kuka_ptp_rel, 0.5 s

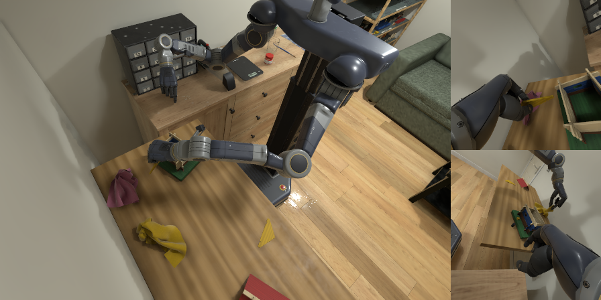R joints 62 46 -46 83 81 -100 -67, 465 -300 132, 5 15 -99, 34 93 16, 21, tips 15 22 124, 15 72 126, 6 43 74, -10 40 66, -21 39 60. L joints 20 69 -68 58 82 -45 -27, 675 2 166, 20 -23 -95, -59 75 -30, 0, tips 15 -36 124, 17 -51 125, 7 -44 71, -10 -41 63, -22 -39 57. Torso joints 613. Base. Camera 777 496 904, -37 -44 -82, -83 55 8

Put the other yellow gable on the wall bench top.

R: GRIP(20.8)
L: PTP_REL {A1 2.17, A2 -13.52, A3 11.85, A4 -10.25, A5 10.26, A6 10.64, A7 -27.25}
